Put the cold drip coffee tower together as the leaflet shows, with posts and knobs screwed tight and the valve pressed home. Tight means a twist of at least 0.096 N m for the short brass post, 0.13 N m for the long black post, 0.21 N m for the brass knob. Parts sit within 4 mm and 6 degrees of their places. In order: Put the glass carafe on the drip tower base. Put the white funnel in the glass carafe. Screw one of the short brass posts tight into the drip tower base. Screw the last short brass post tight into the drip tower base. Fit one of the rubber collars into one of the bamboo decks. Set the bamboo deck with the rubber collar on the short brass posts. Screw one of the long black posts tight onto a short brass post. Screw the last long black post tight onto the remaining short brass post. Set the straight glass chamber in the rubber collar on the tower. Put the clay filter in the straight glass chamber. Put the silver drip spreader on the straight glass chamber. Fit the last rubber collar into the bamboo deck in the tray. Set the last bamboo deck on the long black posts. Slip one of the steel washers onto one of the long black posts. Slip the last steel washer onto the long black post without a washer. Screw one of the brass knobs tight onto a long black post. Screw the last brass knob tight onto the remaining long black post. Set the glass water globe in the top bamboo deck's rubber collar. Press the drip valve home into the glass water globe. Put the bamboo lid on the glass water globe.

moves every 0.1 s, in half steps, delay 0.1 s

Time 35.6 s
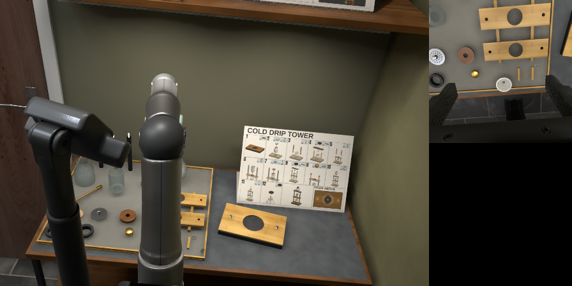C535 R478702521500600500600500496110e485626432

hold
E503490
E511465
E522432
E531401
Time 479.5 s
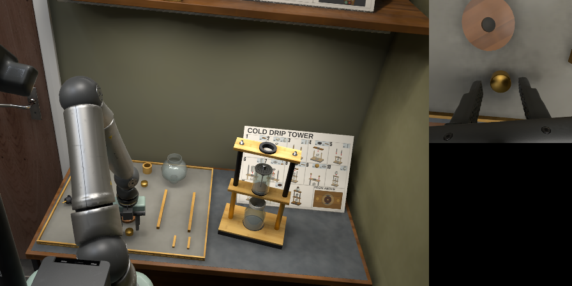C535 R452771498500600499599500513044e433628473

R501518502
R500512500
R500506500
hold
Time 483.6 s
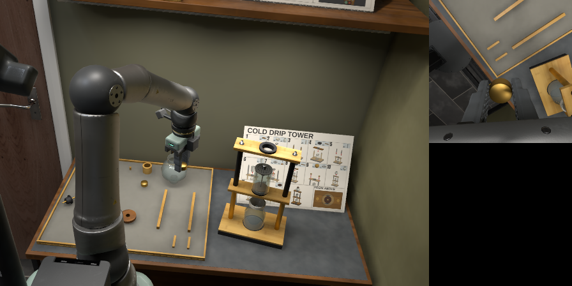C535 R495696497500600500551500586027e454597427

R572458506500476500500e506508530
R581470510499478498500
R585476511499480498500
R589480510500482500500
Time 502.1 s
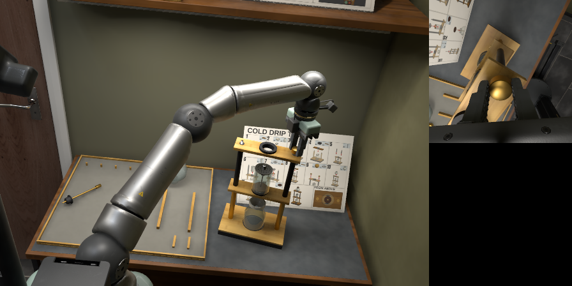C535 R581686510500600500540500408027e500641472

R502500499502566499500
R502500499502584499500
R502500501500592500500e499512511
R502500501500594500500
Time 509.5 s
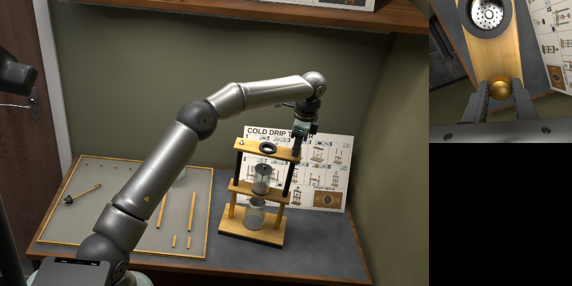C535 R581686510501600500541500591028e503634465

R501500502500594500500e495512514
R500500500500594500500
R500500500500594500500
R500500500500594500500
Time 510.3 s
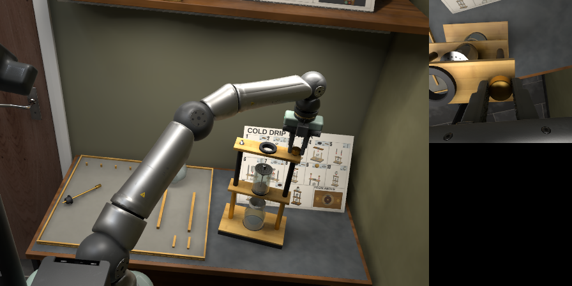C535 R581686510500600499598500480028e501638470

R501500502500594500500e498512509
R501500502500590500500
R500500500500574500500
R502500499500552500500
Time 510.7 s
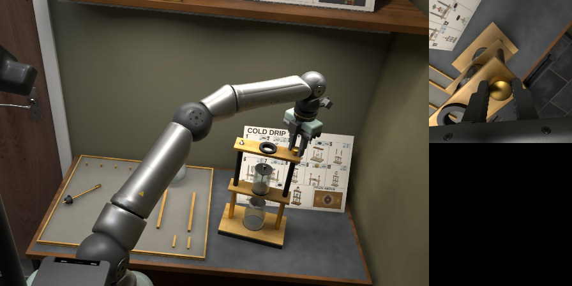C535 R581686510500600500556500417028e500639472

R502500499500528500500
hold
hold
R500500500500520500500
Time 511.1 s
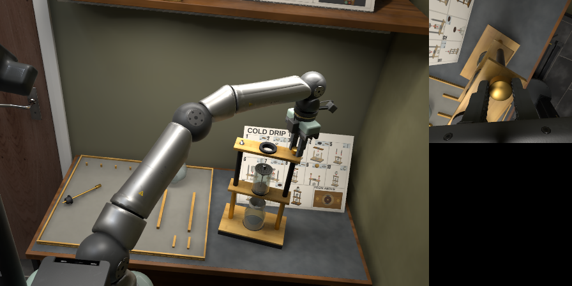C535 R581686510500600500540500408028e500640472

R500500500500544500500e500510506
R501500502500566500500
R501500502500584500500
R502500499502592499500
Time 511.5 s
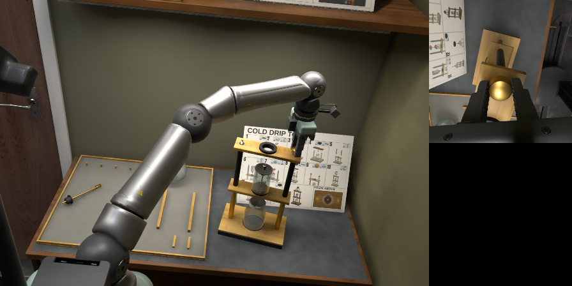C535 R581686510500600500502500400028e500642473

R500500500502594499500e496510509
R500500500500594500500
R500500500500594500500
R502500499500594500500
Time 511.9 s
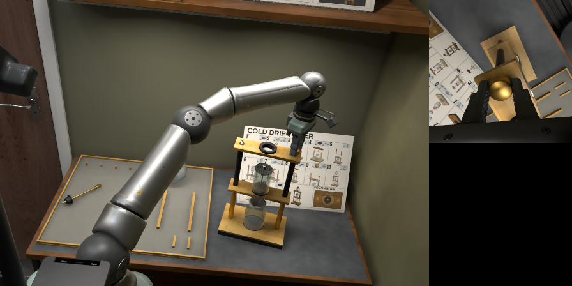C535 R581686510500600500443500418028e499644475

R502500499500594500500
R502500499500594500500e499512511
R500500500500594500500
R500500500500594500500
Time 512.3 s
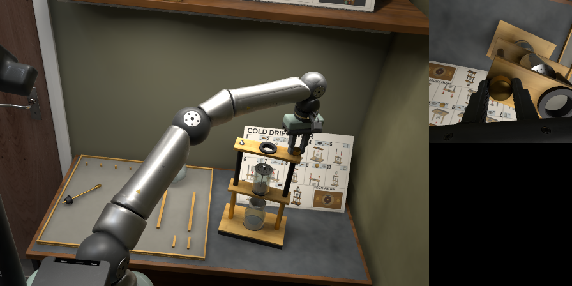C535 R581686510500600501401500484028e499645476

R499500498500594500500
R500500500500594500500e500512506
R500500500500592500500
R500500500500574500500
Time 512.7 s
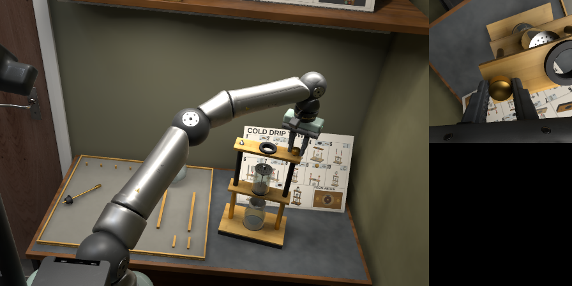C535 R581686510500600501415500553028e499647477

R500500500500552500500
R500500500500528500500
R500500500500510500500
hold
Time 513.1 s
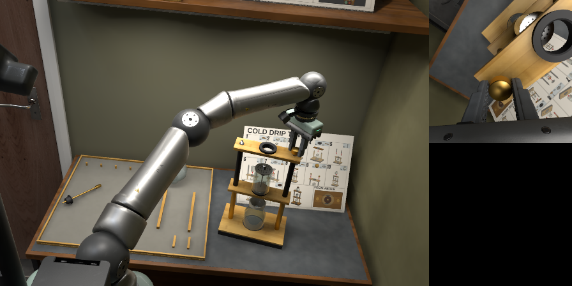C535 R581687510500600500438500578028e499648478

hold
R500500500500500500515
R500500500500500500514
hold
hold
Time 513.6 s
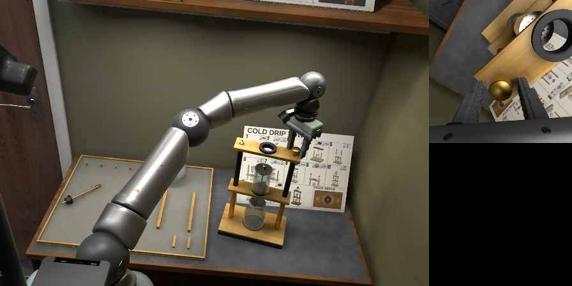C535 R581687510501600500438500578042e499648478

R500500500500488500500
R500500500500468500500
R500500500500442500500e502500499
R500500500500418500500
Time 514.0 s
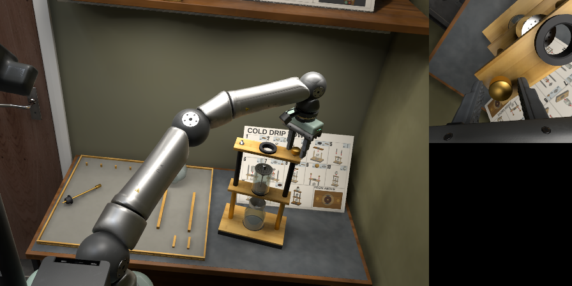C535 R581687510500600500429500571042e499648478

R500500500500404500500
R500498500500400500500
R500500500500400500500e501494496
R500500500500400500500
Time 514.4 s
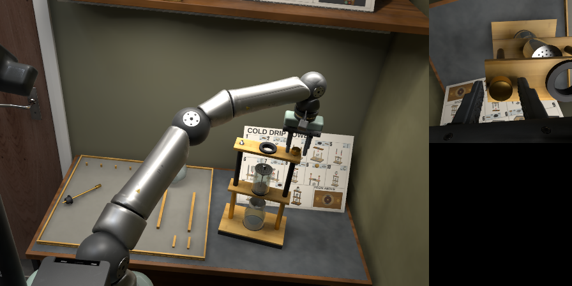C535 R581686510500600501400500510042e499646476

R500500500500400500500
R500498500500400500500
R500500500500400500500e501494496
R500500500500400500500
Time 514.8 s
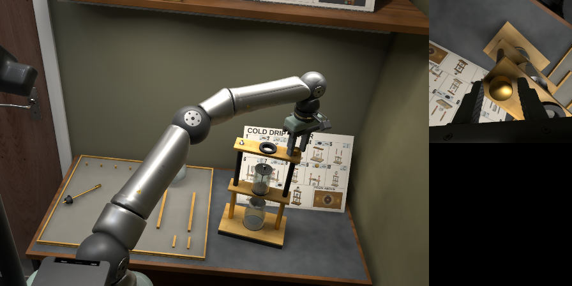C535 R581686510500600501416500446042e499644475

R500500500500400500500
R500500500500400500500
R500500500500400500500e501492496
R500500500500400500500
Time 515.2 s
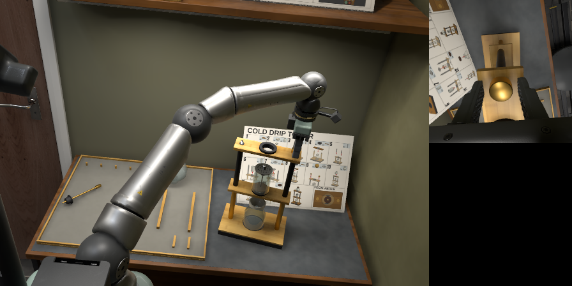C535 R581687510500600500486500401042e500642473

R500500500500400500500
R499500498500398500500
R500500500500400500500e500494494
R500500500500400500500
